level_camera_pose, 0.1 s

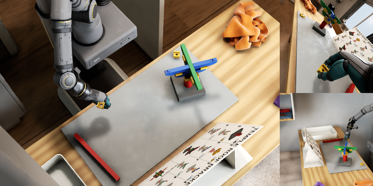R -197 1337 625, 0 100 0, 98 0 -20, 22, tips 14 23 106, 18 58 107, 3 57 107. Camera 2268, -3 89 45, 100 3 0
R451834406500600500598500480022t500500500i500500500m500500500

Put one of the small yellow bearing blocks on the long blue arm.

R466826412500600500590500456008t501524493i500488497m500491497
